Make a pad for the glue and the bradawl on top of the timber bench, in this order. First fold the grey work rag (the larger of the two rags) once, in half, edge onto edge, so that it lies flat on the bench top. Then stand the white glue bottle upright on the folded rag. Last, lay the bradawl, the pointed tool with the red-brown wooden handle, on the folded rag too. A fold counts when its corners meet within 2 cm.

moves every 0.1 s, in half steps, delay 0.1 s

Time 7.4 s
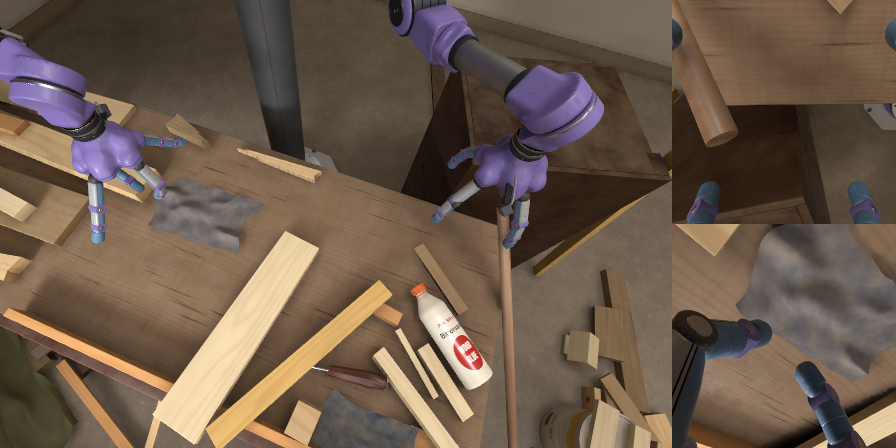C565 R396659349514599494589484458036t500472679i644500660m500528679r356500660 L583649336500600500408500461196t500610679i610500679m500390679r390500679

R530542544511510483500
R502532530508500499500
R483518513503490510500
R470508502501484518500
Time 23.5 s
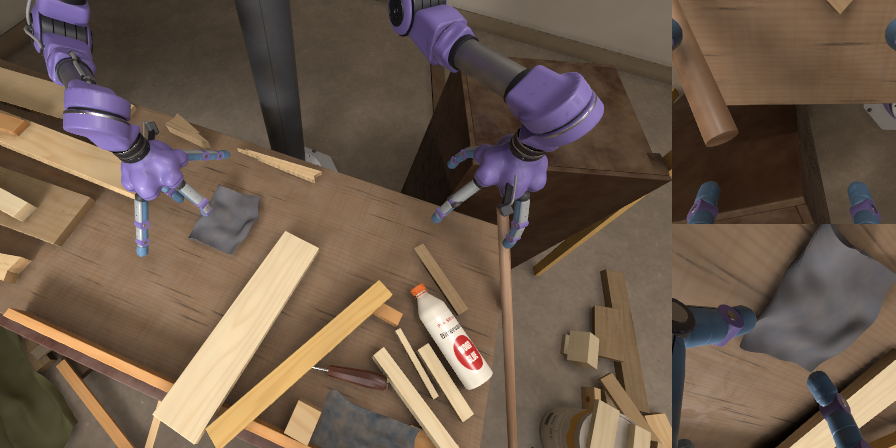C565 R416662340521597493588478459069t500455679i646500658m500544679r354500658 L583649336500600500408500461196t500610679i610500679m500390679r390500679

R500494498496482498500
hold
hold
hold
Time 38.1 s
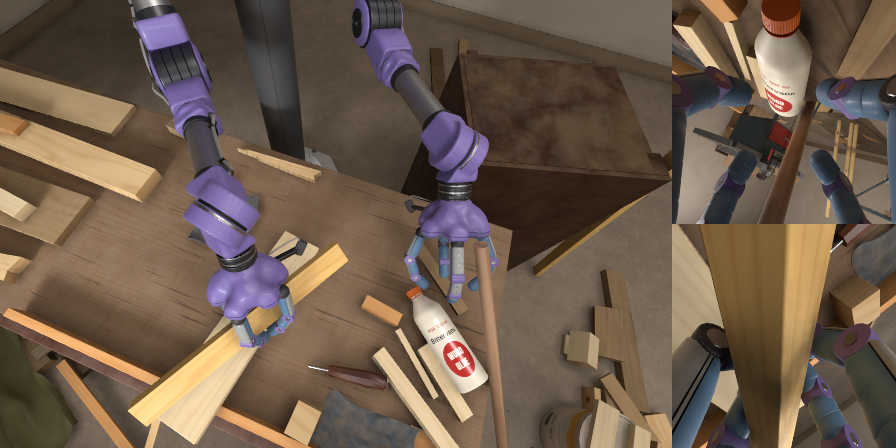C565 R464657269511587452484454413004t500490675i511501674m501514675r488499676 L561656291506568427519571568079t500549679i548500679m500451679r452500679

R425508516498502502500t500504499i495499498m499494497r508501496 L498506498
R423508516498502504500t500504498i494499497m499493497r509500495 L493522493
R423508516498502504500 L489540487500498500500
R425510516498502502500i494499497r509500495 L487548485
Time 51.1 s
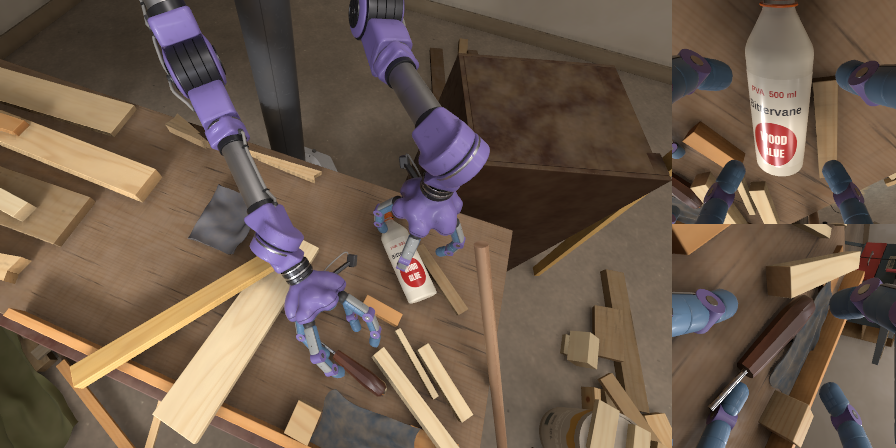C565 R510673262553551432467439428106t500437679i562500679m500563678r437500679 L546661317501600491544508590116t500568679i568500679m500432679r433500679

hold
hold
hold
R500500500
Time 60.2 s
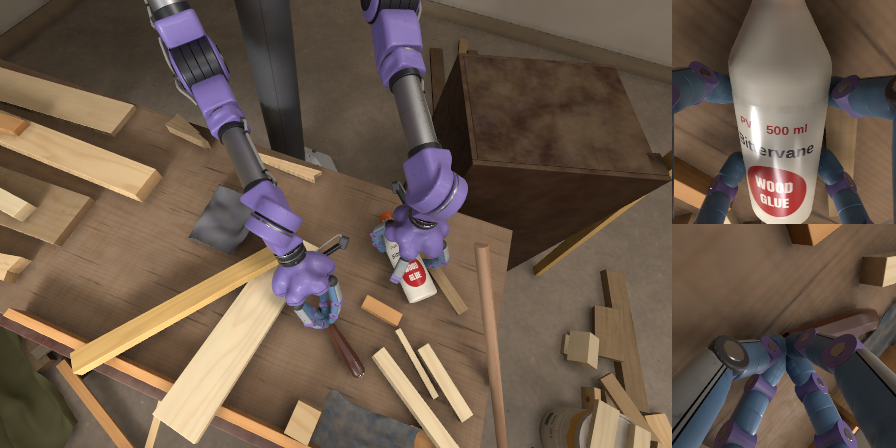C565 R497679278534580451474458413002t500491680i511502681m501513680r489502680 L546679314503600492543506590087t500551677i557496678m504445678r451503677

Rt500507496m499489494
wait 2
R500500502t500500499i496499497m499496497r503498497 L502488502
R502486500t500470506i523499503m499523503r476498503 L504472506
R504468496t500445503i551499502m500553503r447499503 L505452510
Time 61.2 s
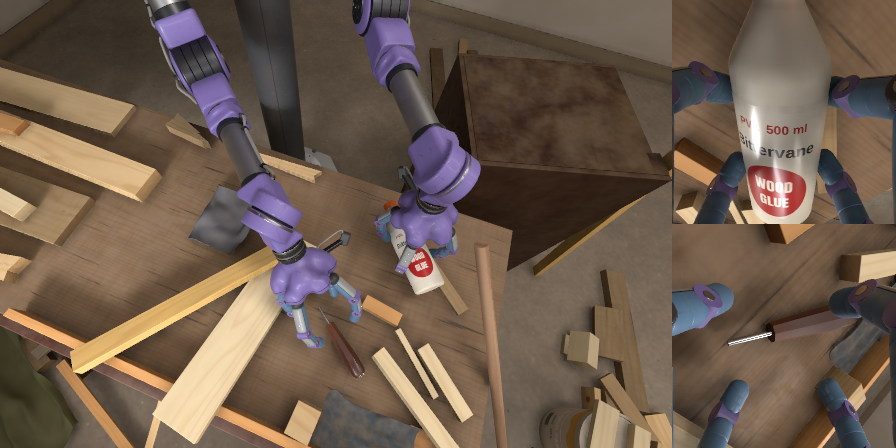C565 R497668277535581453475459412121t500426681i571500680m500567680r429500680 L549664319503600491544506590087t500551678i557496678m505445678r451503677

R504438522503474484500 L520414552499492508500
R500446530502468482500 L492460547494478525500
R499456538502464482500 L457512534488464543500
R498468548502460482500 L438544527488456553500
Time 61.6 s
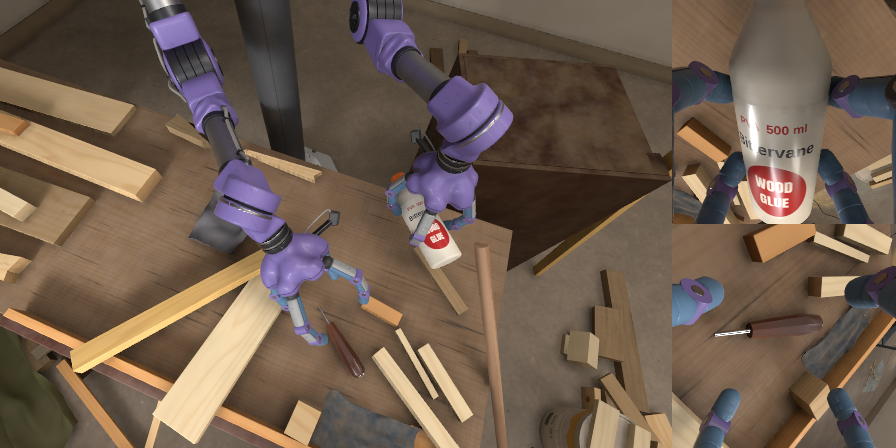C565 R498655283552576461488462408131t500424679i576500679m500575679r424500679 L548653328492599487532515593087t500551678i557496678m505445678r451503677

R496474554502456480500 L432542524491452555500
R491482561500454480500 L432534524495452557500
R485486565501454482500 L434526526499454558500
R482490572498454480500 L438514529501456558500
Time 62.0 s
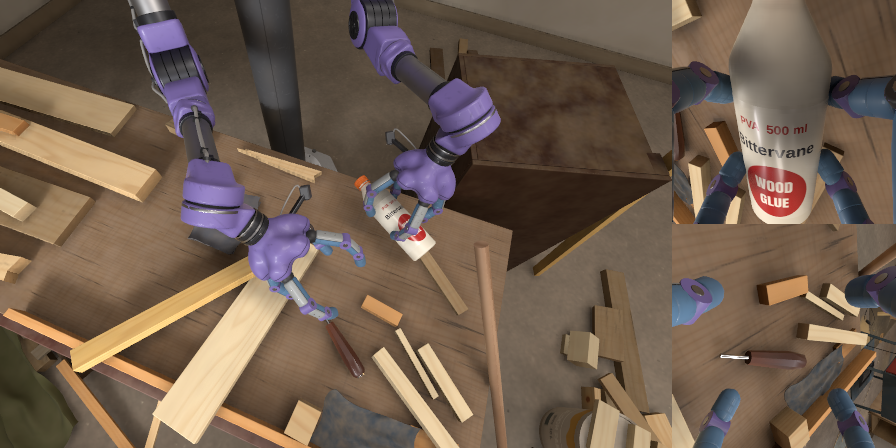C565 R497649298572568483515462409132t500424679i576500679m500576679r424500679 L532662334459586471485525596087t500551678i557496678m504445678r451503677

R478496574498452478500 L442504531503458560500
R470502577498452478500 L447494533507460562500
R466504577498454476500 L453486536509462561500
R460506578498456472500 L457478540511462563500
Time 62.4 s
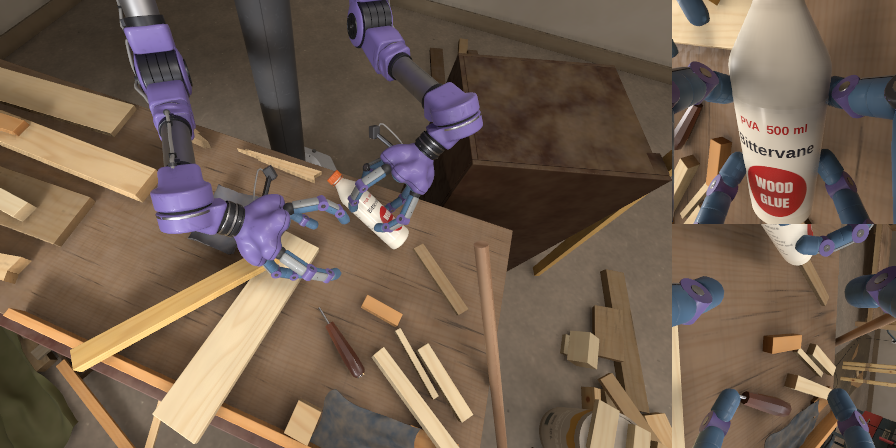C565 R493648312582557504535456417132t500424679i576500679m500576679r424500679 L521661339439568460453510588087t500551678i557496678m504445678r451503677

R456506578498458470500 L461472543515464565500
R450508574499460468500 L468466545517468565500
R446508571499464464500 L472460546517472565500
R441506565497470462500 L478456548519476565500
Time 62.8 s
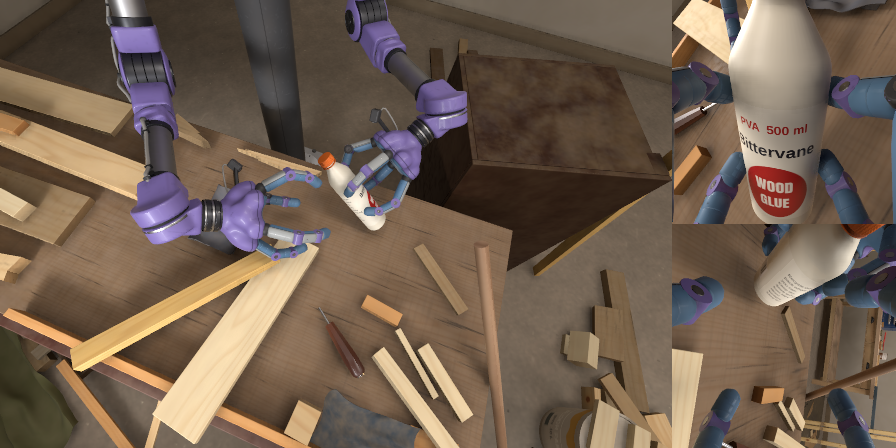C565 R484649329588539528546445430132t500424679i576500679m500576679r424500679 L512654348425542448436474572087t500551678i557496678m504445678r451503677

R439504559497476462500 L484454547521478564500
R447500544499482466500 L490464545519482561500
R462500529500488474500 L493484541516486551500t501480493i476521492
R481502516501494486500 L496518526511492531500
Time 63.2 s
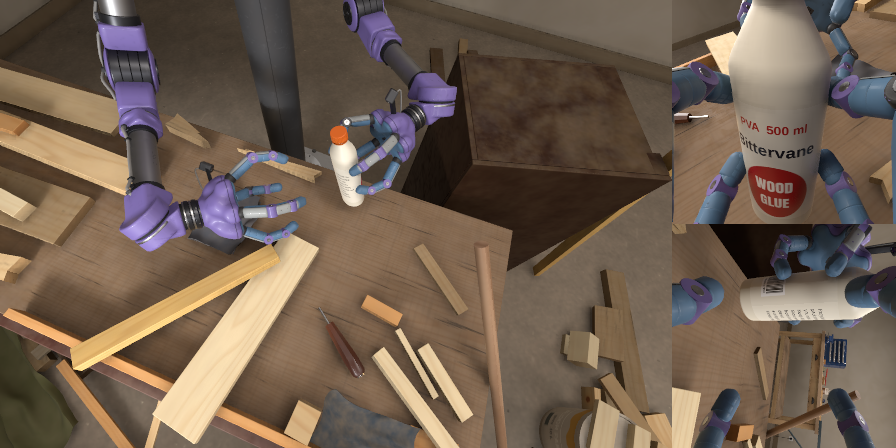C565 R472648340590518540541433438132t500424679i576500679m500576679r424500679 L509646358421515440446437555087t500551677i557496678m504444678r451503677

L497544512503498514500
L500554502
R500500500500498500500 L500548500
L500528500500500500500
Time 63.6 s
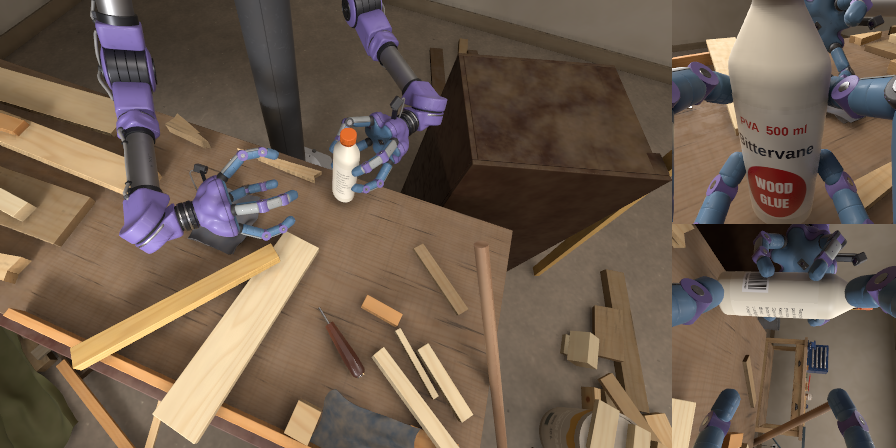C565 R471648342590514542539431439132t500424679i576500679m500576679r424500679 L509654360421509439452430552087t500551677i557496678m504444678r451503677

hold
L500498500
hold
hold
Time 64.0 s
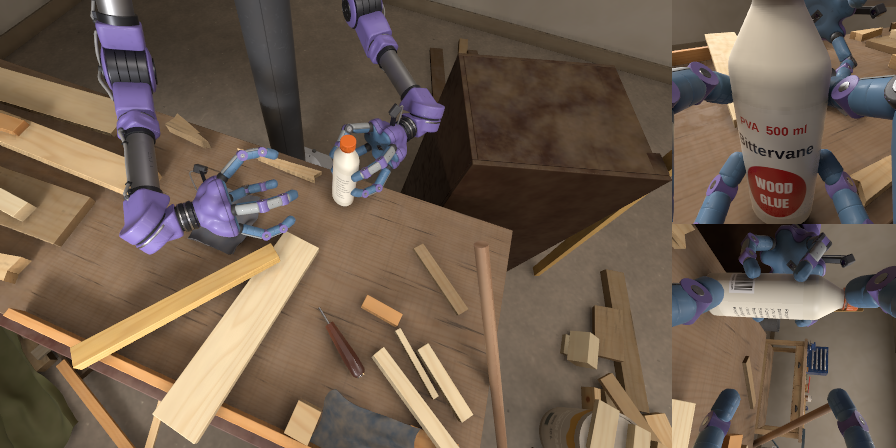C565 R471648342589514542540431439132t500424679i576500679m500576679r424500679 L509657360422509439452429552087t500551677i557496678m504444678r451503677

hold
hold
hold
hold
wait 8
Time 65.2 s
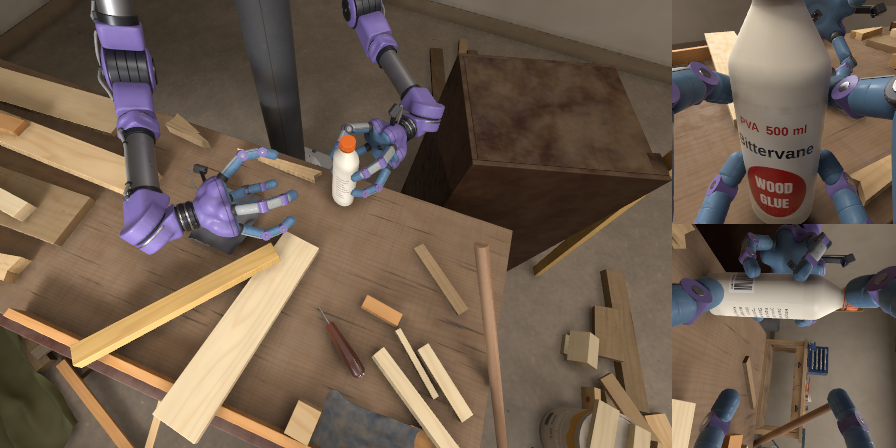C565 R471648342589514542540431439132t500424679i576500679m500576679r424500679 L508657360422509439452429552087t500551677i557496678m504444678r451503677

L496496500500500496500
L492496501499500490500
L488496501499500490500
L490496501499500490500
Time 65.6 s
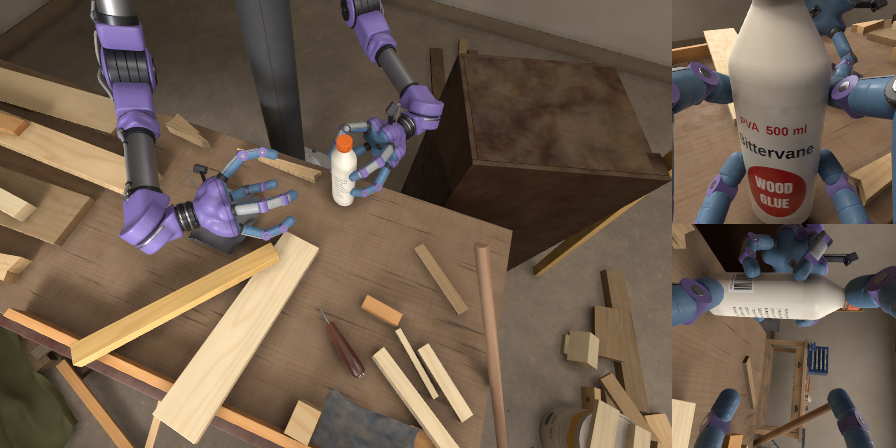C565 R471648342589514542540431439132t500424679i576500679m500576679r424500679 L507657360422513439448432552087t500551677i557496678m504444678r451503677

L494496499
hold
hold
hold
hold
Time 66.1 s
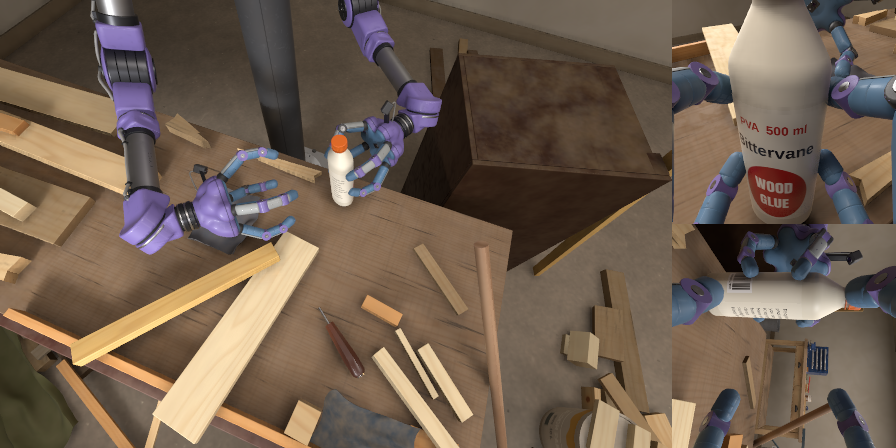C565 R471648342589514542540431439132t500424679i576500679m500576679r424500679 L506657360422515439446434552087t500551677i557496678m504444678r451503677

L500500502
L500506502
L500510500
L500510500
L500510500
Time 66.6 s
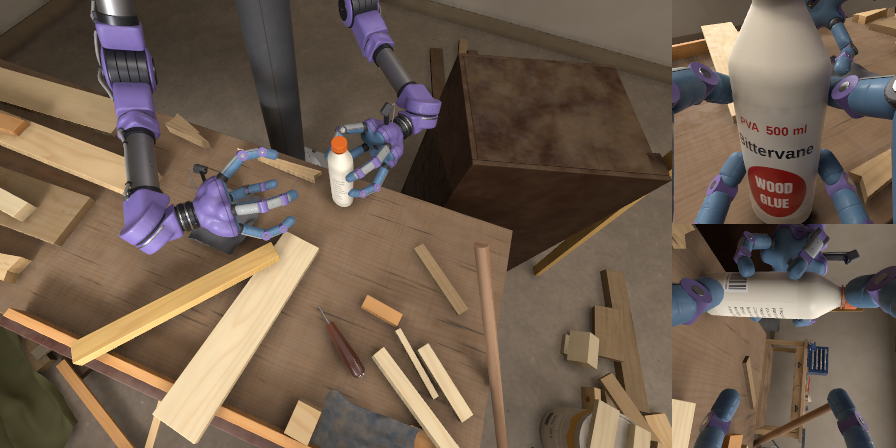C565 R471648342589514542540431439132t500424679i576500679m500576679r424500679 L506659360422515439446434552087t500551677i557496678m504444678r451503677

L500510500
L500498500
hold
hold
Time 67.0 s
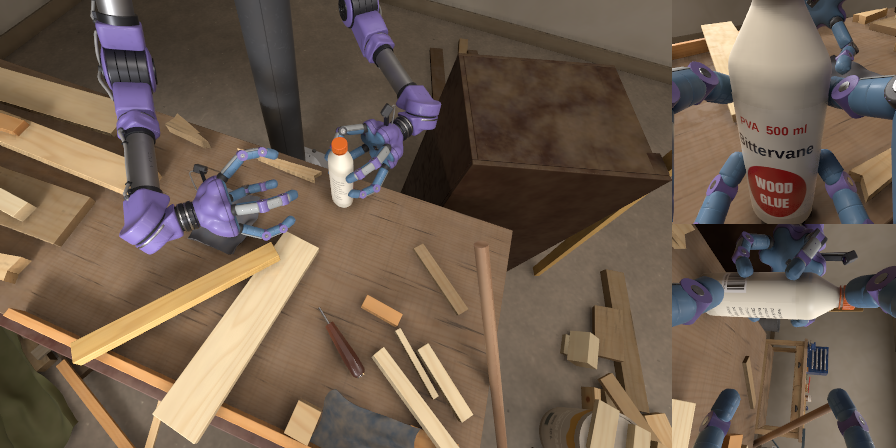C565 R471648342589514542540431439132t500424679i576500679m500576679r424500679 L506659360422515439446434552087t500551677i557496678m504444678r451503677

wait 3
L500500500t501484495i478515494m485525492r523486492
Lt500494498i492504498m496509498r508496498
Lt500501500i501500500m500499500r499500500
Lt500503500i503501500m500497500r497499500
Lt500505500i504502500m499496500r495499500
Lt500518501i516504501m497484501r480497501
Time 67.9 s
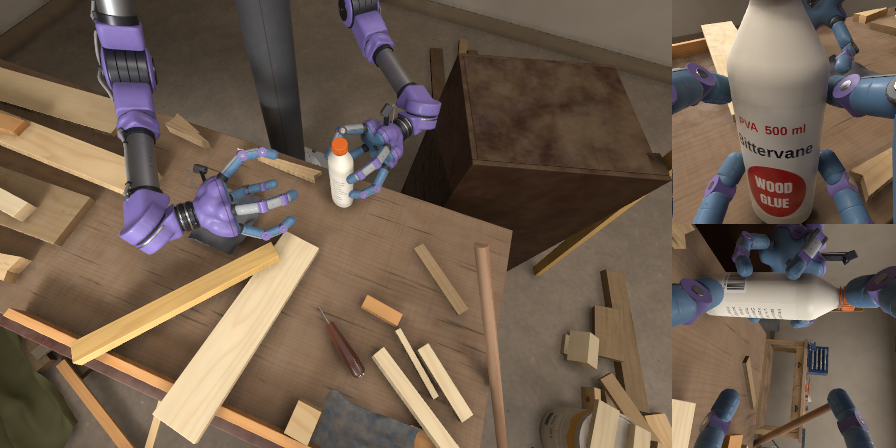C565 R471648342589514542540431439132t500424679i576500679m500576679r424500679 L506658360422515439446434552094t500554678i560495678m505441678r448504678

Lt500526501i526505500m495476500r469496500
Lt500518500i520504500m497484500r478498500
Lt500507500i507502500m498494500r491499500
Li496501500
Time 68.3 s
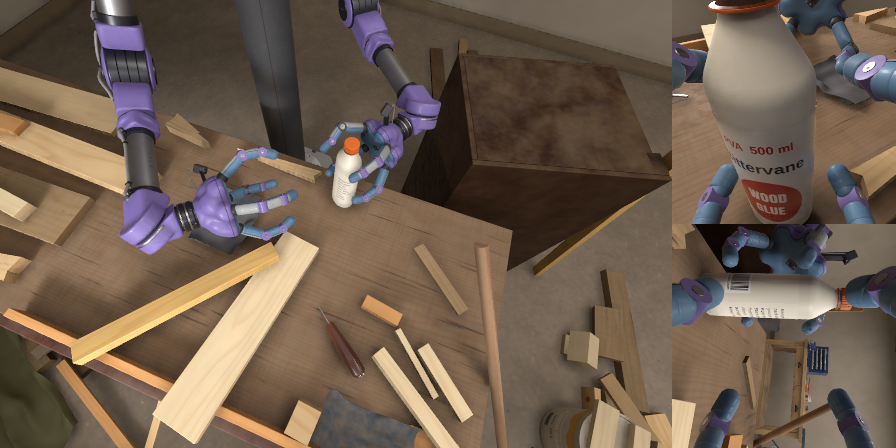C565 R471648342589514542540431439132t500424679i576500679m500576679r424500679 L506659360422515439446434552136t500577678i583499678m501421679r422500678

hold
hold
hold
hold
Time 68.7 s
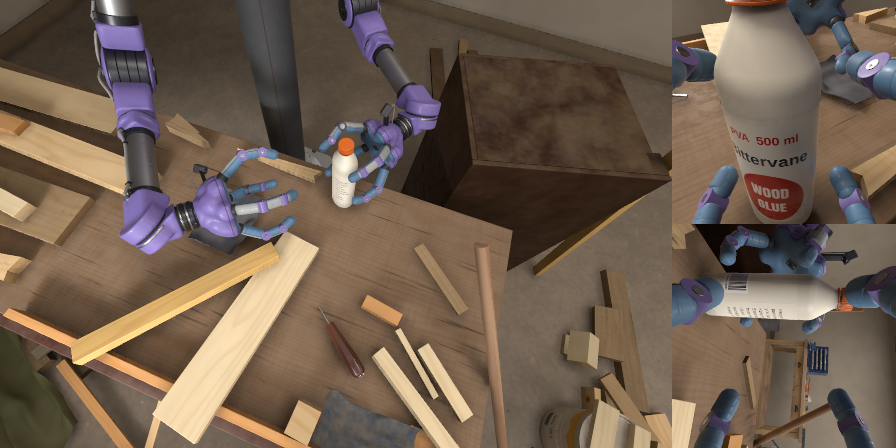C565 R471648342589514542540431439132t500424679i576500679m500576679r424500679 L506659360422515439446434552136t500577679i578500678m500422679r422500679

hold
hold
hold
hold
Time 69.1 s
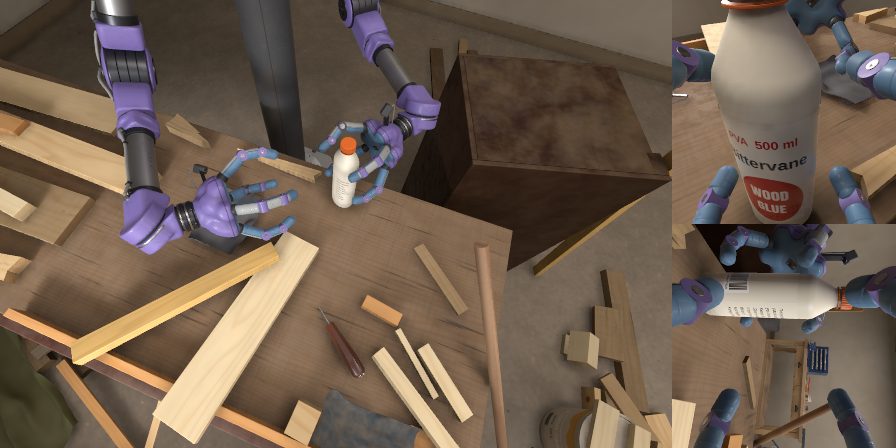C565 R471648342589514542540431439132t500424679i576500679m500576679r424500679 L506659360422515439446434552136t500577679i578500678m500422679r422500679

hold
hold
hold
hold
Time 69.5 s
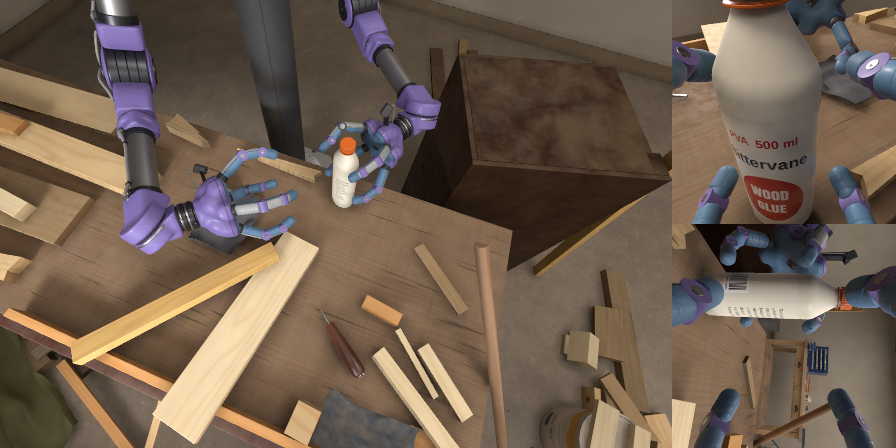C565 R471648342589514542540431439132t500424679i576500679m500576679r424500679 L506659360422515439446434552136t500577679i578500678m500422679r422500679

hold
hold
hold
hold
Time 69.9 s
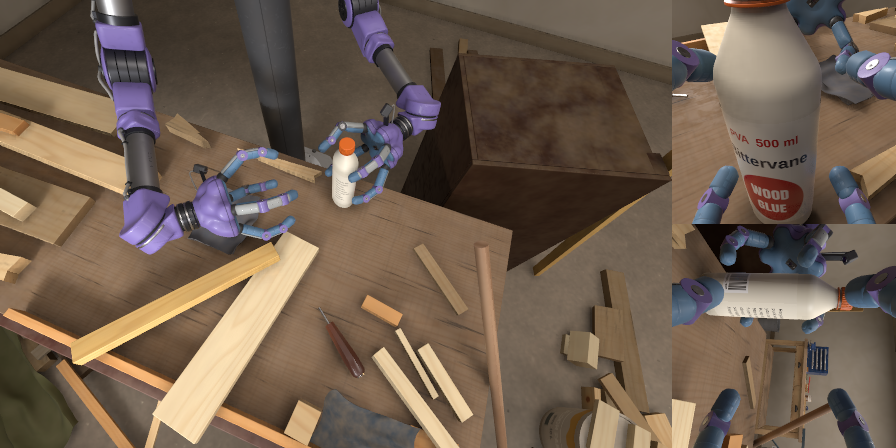C565 R471648342589514542540431439132t500424679i576500679m500576679r424500679 L506659360422515439446434552136t500577679i578500678m500422679r422500679

hold
hold
hold
L521500514
R504502502 L544500528
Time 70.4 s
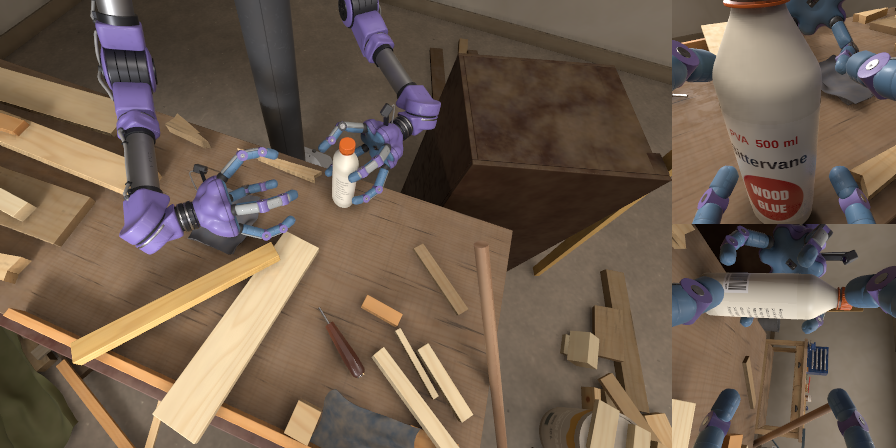C565 R471648342590514542540431439132t500424679i576500679m500576679r424500679 L508659361422515439446434552136t500577679i578500678m500422679r422500679

R521508510 L559496537
R540518519 L561492539
R552522524 L562480543
R558524525 L562470545500500500500
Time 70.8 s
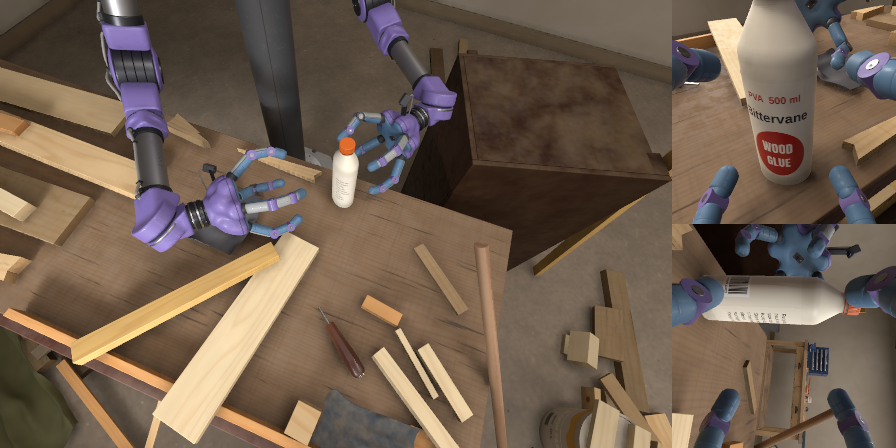C565 R478651345589514542540431439132t500424679i576500679m500576679r424500679 L521657370423515439446434552136t500577679i578500678m500422679r422500679

R558524525 L558462543
R558524525 L554458542
R556522527 L547462536
R554520528 L537470529
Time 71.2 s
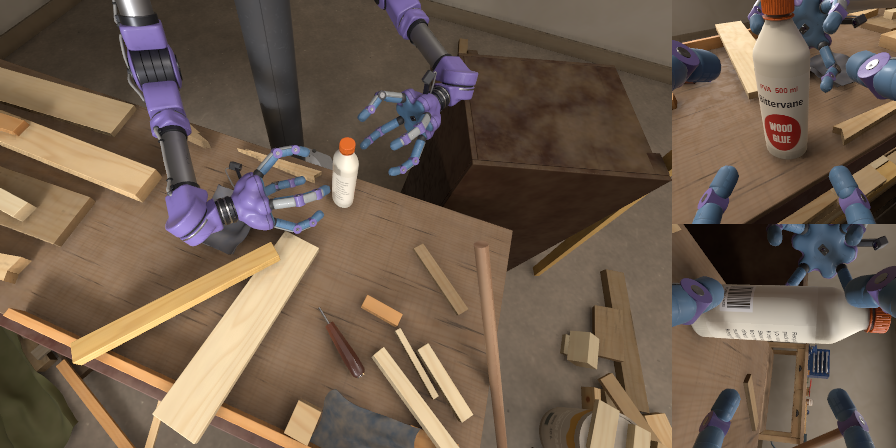C565 R492657351589514542540431439132t500424679i576500679m500576679r424500679 L533647379423516439446434552136t500577679i578500678m500422679r422500679

R550516522 L519484516
R542512519 L506494505
R538508517
R538508519
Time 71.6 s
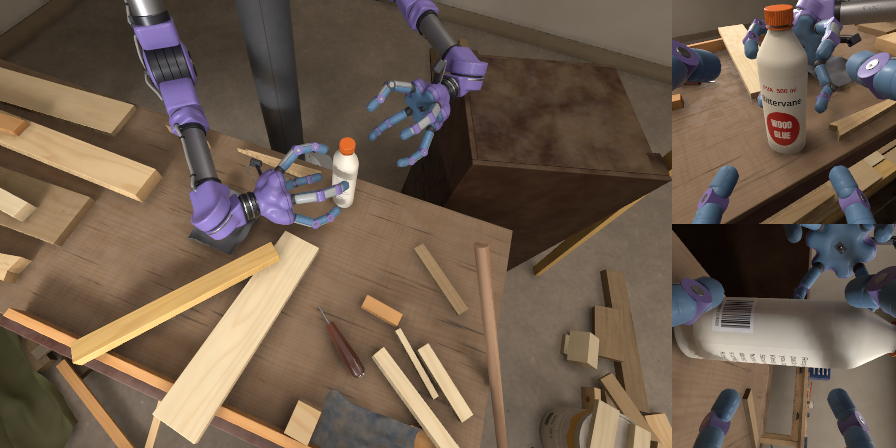C565 R500659355589514542540431439132t500424679i576500679m500576679r424500679 L535646381422515439446434552136t500577679i578500678m500422679r422500679

R536506519
R531504515
R519502508
hold
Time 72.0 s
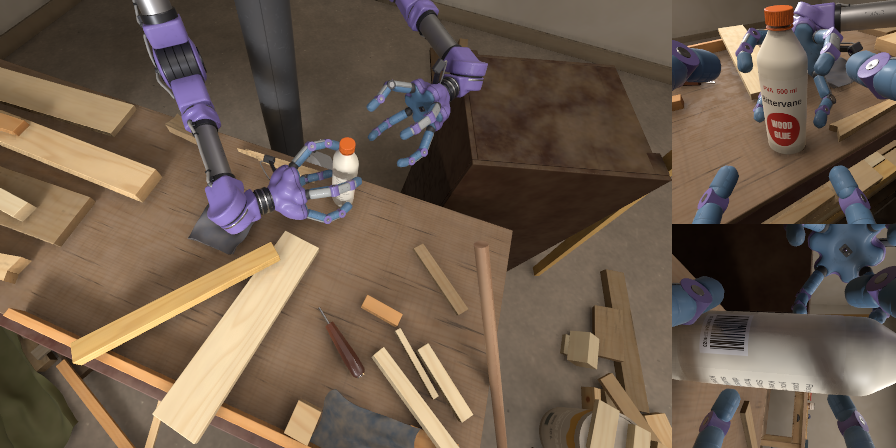C565 R506660358589514542540431439132t500424679i576500679m500576679r424500679 L535646381422515439446434552136t500577679i578500678m500422679r422500679

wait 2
Rt500506500i495500500m500495500r505500500
hold
Rt500505500i495500500m500495500r505500500
Rt500505500i495500500m500495500r505500500
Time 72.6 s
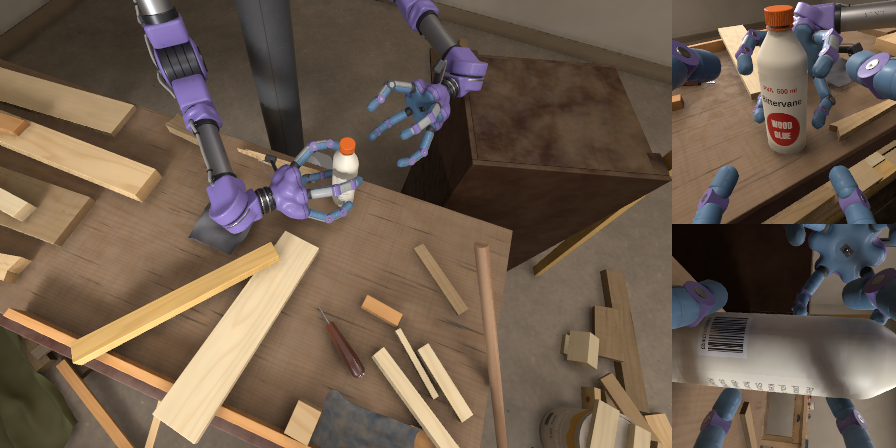C565 R506660358590514542540431439121t500430679i572500679m500571679r429500679 L535646381422515439446434552136t500577679i578500678m500422679r422500679

Rt500505500i495500500m500495500r505500500
Rt500505500i495500500m500495500r505500500
Rt500505500i495500500m500495500r505500500
Rt500505500i495500500m500495500r505500500
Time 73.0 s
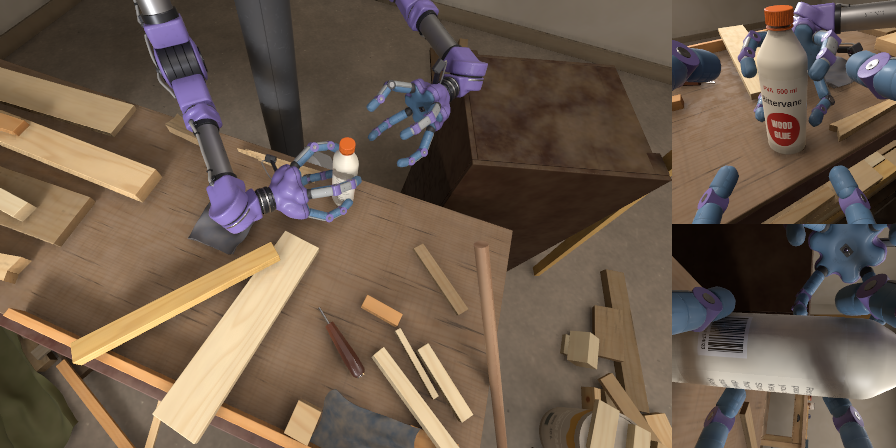C565 R506660358590514542540431439108t500437679i565500679m500565679r435500679 L535646381422515439446434552136t500577679i578500678m500422679r422500679

Rt500505500i495500500m500495500r505500500
Rt500505500i495500500m500495500r505500500
Rt500505500i495500500m500495500r505500500
Rt500505500i495500500m500495500r501500500
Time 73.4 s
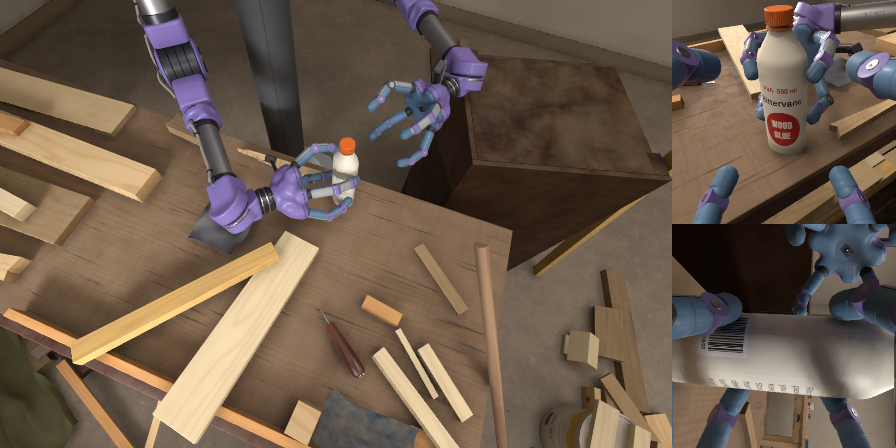C565 R506660358590514542540431439097t500443679i560500679m500560679r440500679 L535646381422515439446434552136t500577679i578500678m500422679r422500679

Rt500505500i499500500m500500499
Rt500504499i493500498m500492498r508500498
Rt500512497i480500495m501479495r522500495
Rt500520493i469501490m501467490r533499490
Rt500522493i469502490m502467490r532497490
R502500500i473505491m504471490r529494491
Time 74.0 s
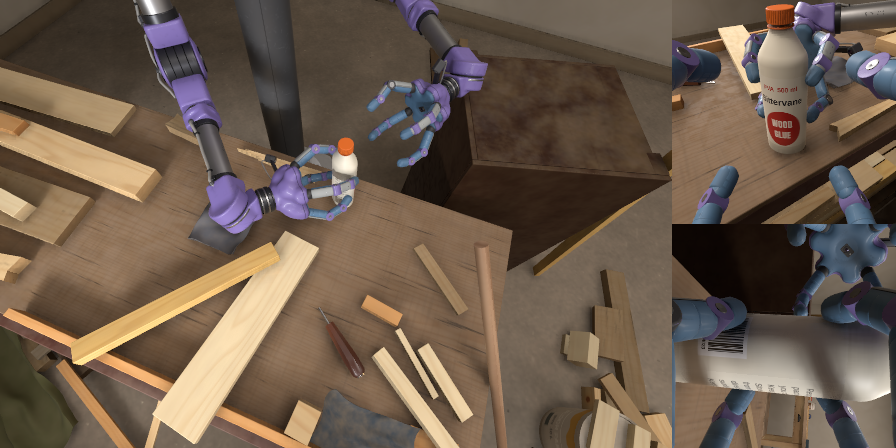C565 R506660358589515542540431439086t500447678i552496677m496552677r446504678 L535646381422515439446434552136t500577679i578500678m500422679r422500679

Ri477509493m507475492r528492491
Rr528491491
Ri477510493m508475492r528490491
R500496500t500520493r528489490
R494476497i477511492m509475491r528488490
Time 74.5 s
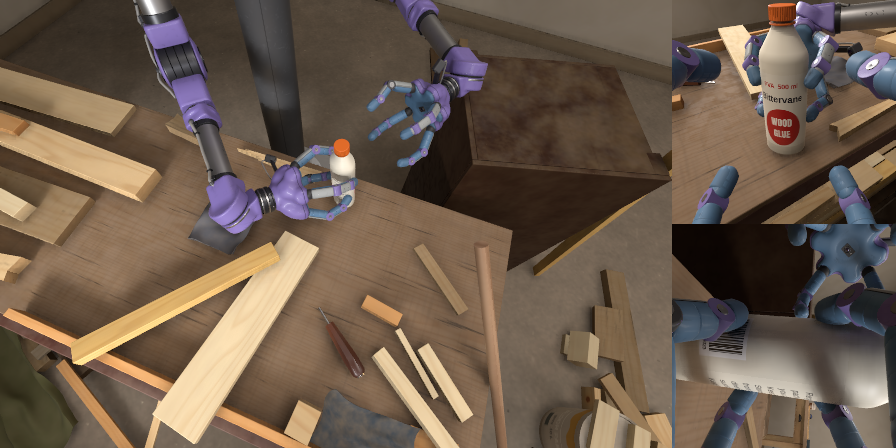C565 R506660358589515542540431439084t500448678i551495677m496551677r446505677 L535646381422515439446434552136t500577679i578500678m500422679r422500679

R481454494r528487490
R463446485
R444452479t500521493i477513493m511476492r529486490
R423464470
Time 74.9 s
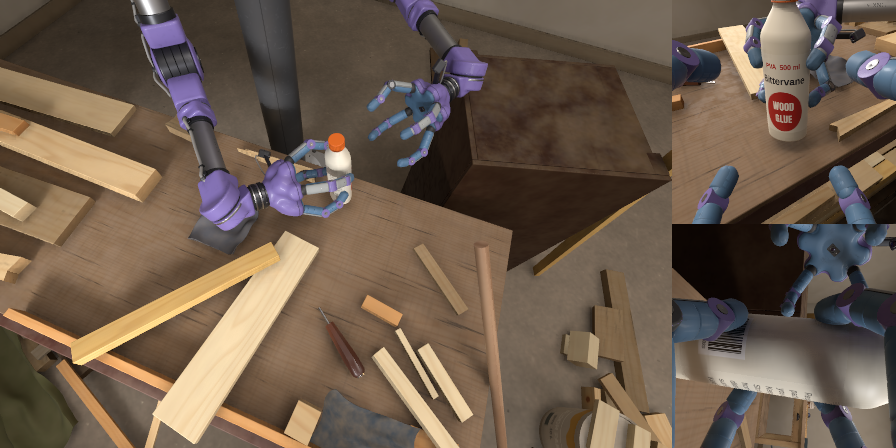C565 R500652356590515542540431439084t500447678i550495677m495551677r446504678 L535646381422515439446434552136t500577679i578500678m500422679r422500679

R405476468500502498500i477514493r529485490
R395486465500506498500i477514492m512476492r529484490
R395490465502510500500
R397492464502514500500i477515492m513476492r529482490
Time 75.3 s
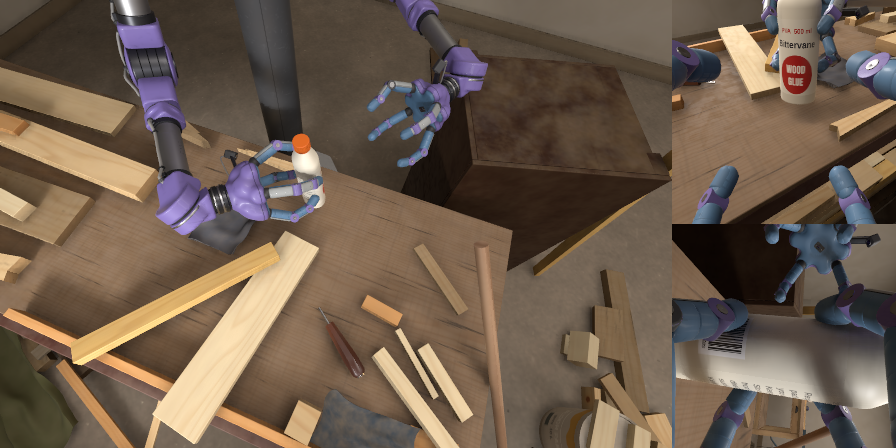C565 R480648349591515539538431438084t500447678i551496677m495551677r446503678 L535646381422515439446434552136t500577679i578500678m500422679r422500679

R395494467500518500500
R393496467500522500500i477516492m514476492r529481489
R395496467502522500500
R395496467502522500500
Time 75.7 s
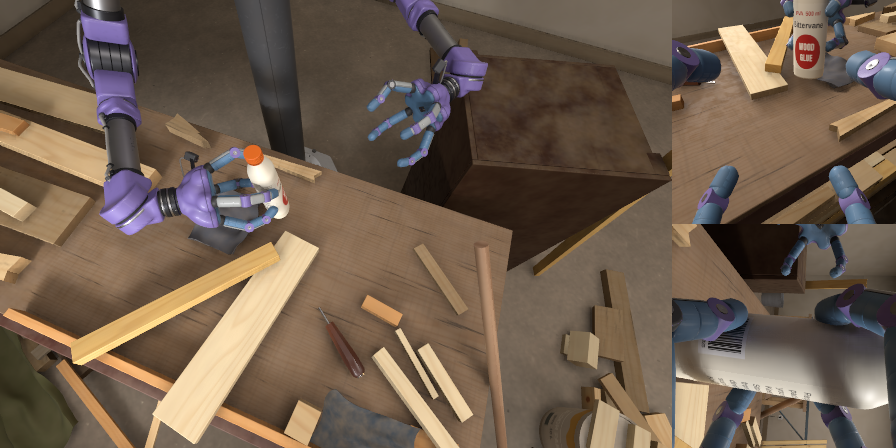C565 R455647340596516524528432432084t500447678i550496677m495551677r445502678 L535646381422515439446434552136t500577679i578500678m500422679r422500679

R395496467500522500500t499521493i478517492m516476492r529481489
R399502468500520500500
R411506469500518500500
R436520477500512500500t499521493i478518492m517476491
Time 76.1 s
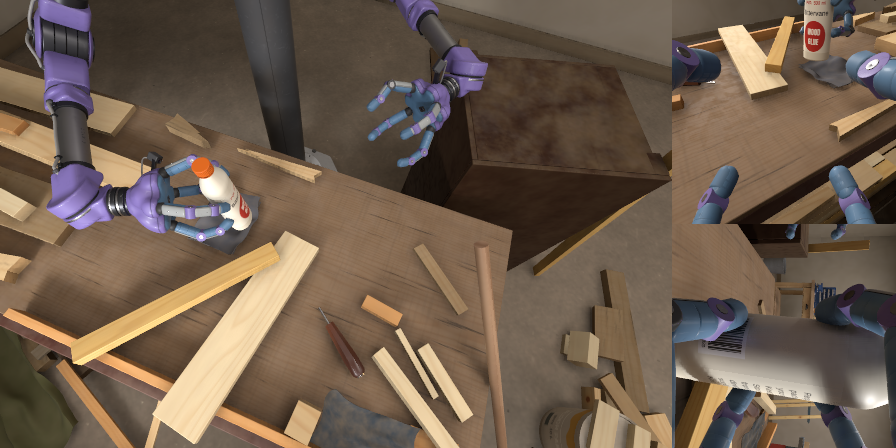C565 R436647333598516512520432429085t500447678i551496677m495551677r445502678 L535646381422515439446434552136t500577679i578500678m500422679r422500679

R459530487
R475536494502502498500
R484536495t499521493i478519492m519476491
R492524499
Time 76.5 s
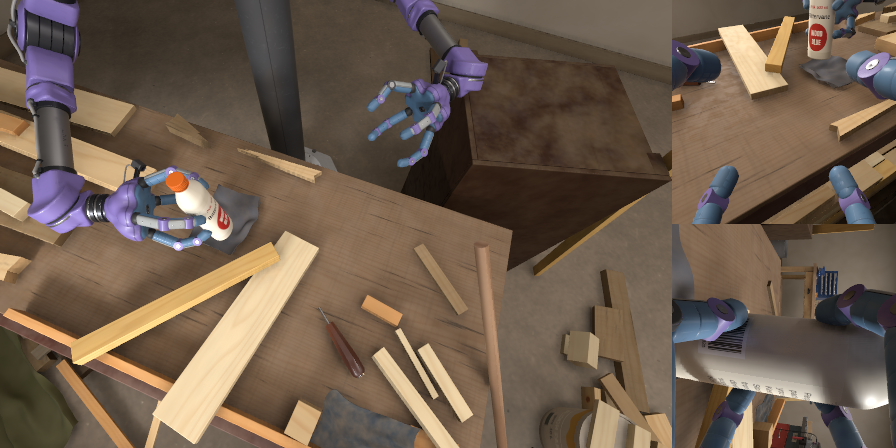C565 R428654330599515508516433428085t500447678i551496677m495551677r445502678 L535646381422515439446434552136t500577679i578500678m500422679r422500679

hold
hold
Rt499521493i477520492m520476491
hold
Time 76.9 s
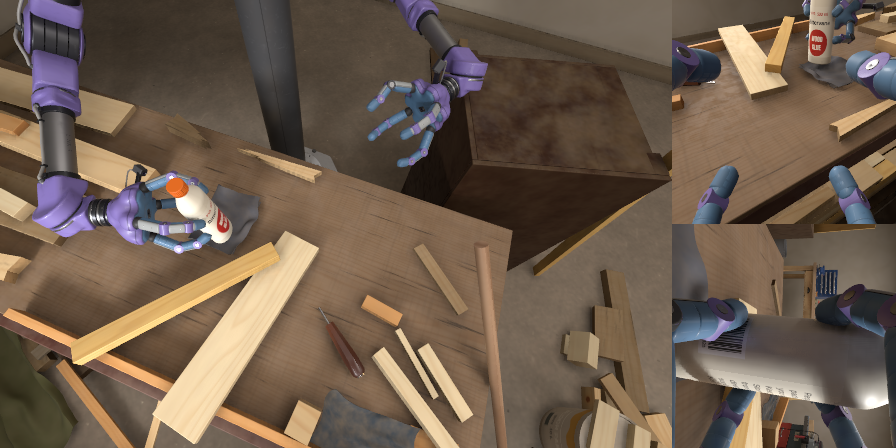C565 R427656330599515507516433428085t500447678i551497677m495551677r446503678 L534646381422515439446434552136t500577679i578500678m500422679r422500679

R500498502498500502500
R502500504497500506500t499521493i477520491m521476491
R502502504495500508500
R502502506495500508500
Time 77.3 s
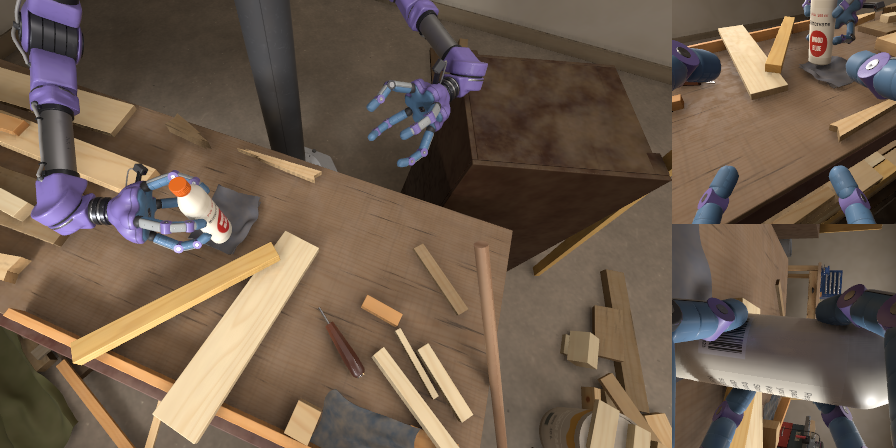C565 R428656331598519507519432429085t500447678i551497677m496551677r446503678 L535646381422515439446434552136t500577679i578500678m500422679r422500679

R502504504497500506500
R502506502
R500508500
R500508500t499521493m521475490
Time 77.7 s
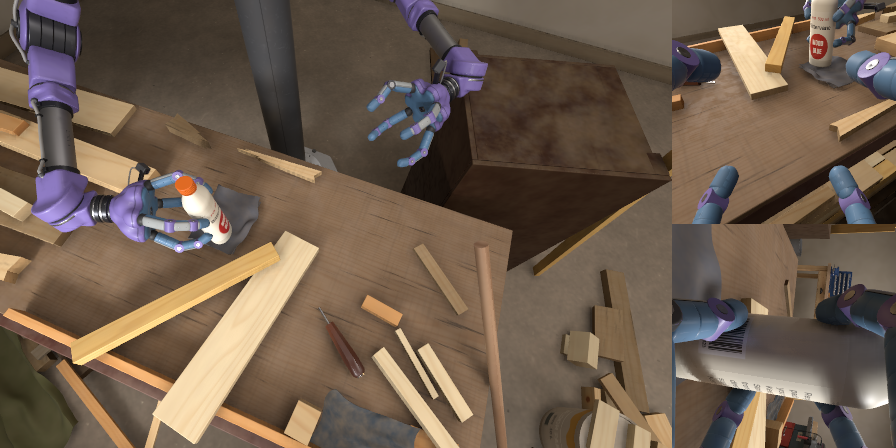C565 R428658331597522507521431430085t500447678i551497677m496551678r446503678 L535646381422515439446434552136t500577679i578500678m500422679r422500679

R500510500t499521493
R500508500t499521493
R500508500t499521493
R498508502t499521493
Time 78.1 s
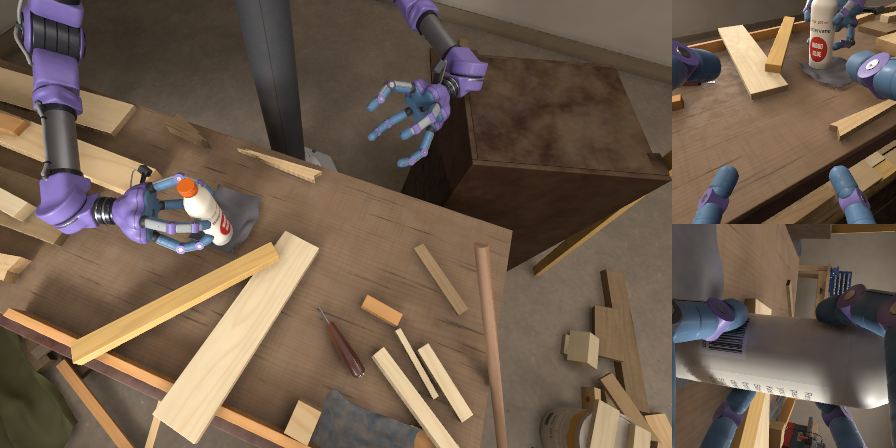C565 R428660331597522507520431430085t500447678i551497677m496552678r446503678 L535646381422515439446434552136t500577679i578500678m500422679r422500679

R500498500t499521492
Rt499521493
Rt499521493
Rt499521493
Rt499521493
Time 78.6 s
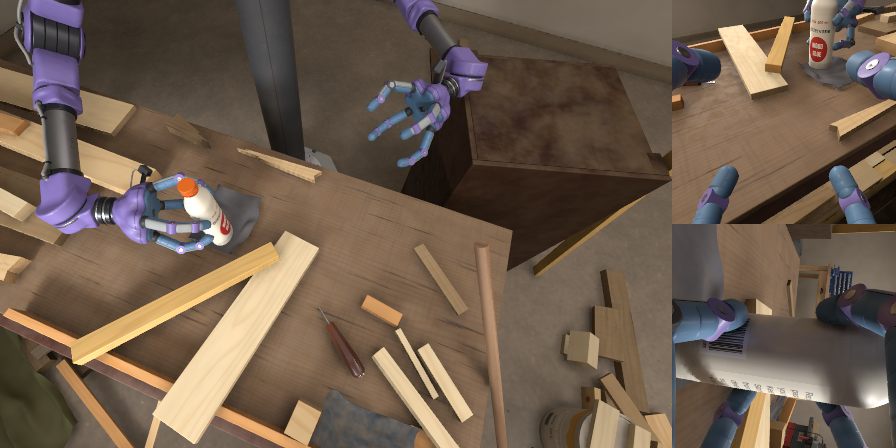C565 R428660331597522507521431430085t500447678i551495677m496552678r446504678 L535646381422515439446434552136t500577679i578500678m500422679r422500679

Rt499521493
Rt499520493i476517491m517475491r528483490
R498500500t499510497i488505497m506488497r514495496
Rt500499500i500500501m500500501r500500501
Rt500498500i502501500m500502500r498499500
Rt500496500i504502500m501504500r496499500
Rt500488500i513503500m503513500r488497500
Rt500474500i528504500m504527500r474496500
Rt500480500i524504500m503521500r481497500
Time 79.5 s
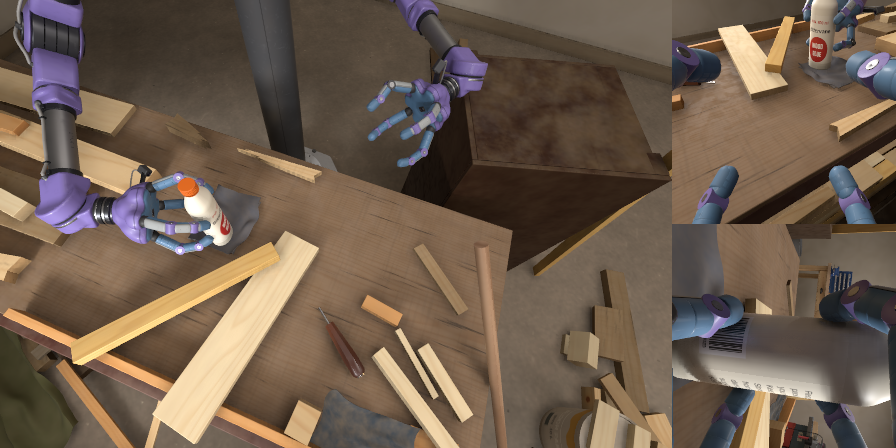C565 R428660331597522507521431430116t500431678i566498678m498566679r432502679 L535646381422515439446434552136t500577679i578500678m500422679r422500679

Rt500491500i512502500m502512500r490499500
Rm501502500
Rt500501501
hold
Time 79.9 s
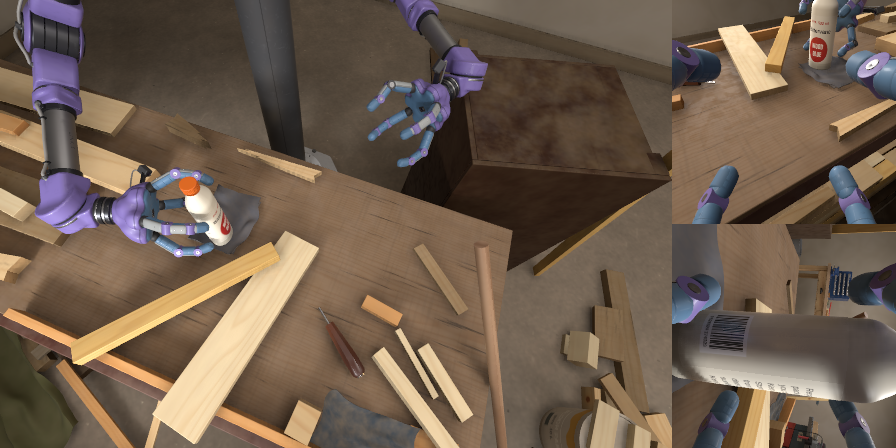C565 R428660331597522507521431430136t500422678i579500678m500578679r422500678 L535646381422515439446434552136t500577679i578500678m500422679r422500679

hold
hold
R496500500i498500500m500498500r502500500
R472498496t500511499i487500500m500488500r513500500
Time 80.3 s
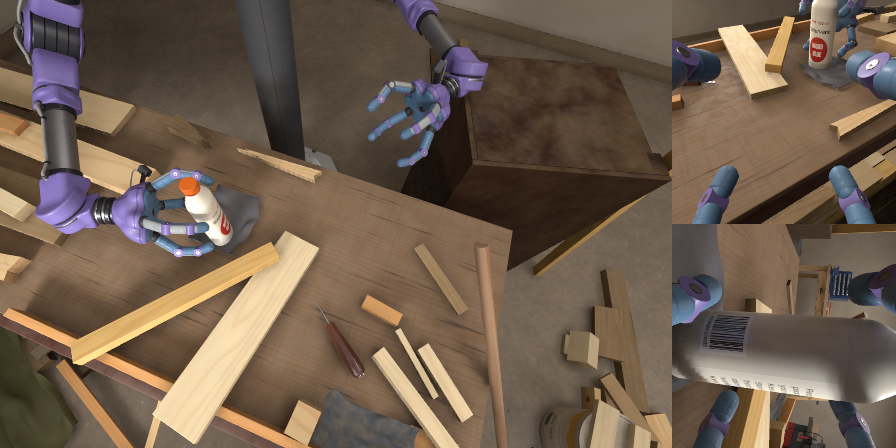C565 R427660331597522507521431430134t500423679i577500678m500576679r423500679 L535646381422515439446434552136t500577679i578500678m500422679r422500679

R445494493t500511499m500488500
R429490490t500511500i487500500m500488500r512500500
R425484486500500502500t500511500i488500500m500488500r512500500
R423478464499502514500t500511500i488500500m500488500r512500500
